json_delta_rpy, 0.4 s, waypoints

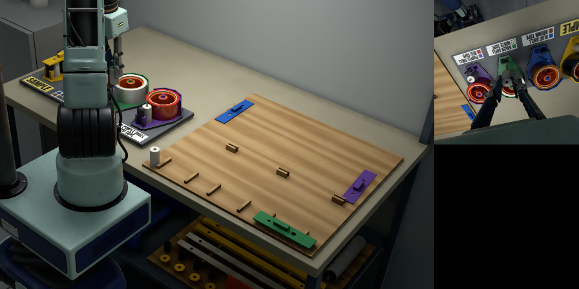R 434 347 138, 10 -1 -99, 0 100 -1, 23. Base. Camera -630 -768 954, 67 47 -57, 61 -79 7

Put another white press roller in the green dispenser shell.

{"arm": {"position": {"x": -0.9, "y": 1.8, "z": -6.8}, "rotation": {"roll": 0.4, "pitch": 0.1, "yaw": 0.1}, "grip": 0.00}, "base": {"forward": 0.2, "left": 0.0, "turn_left": 0.0}}
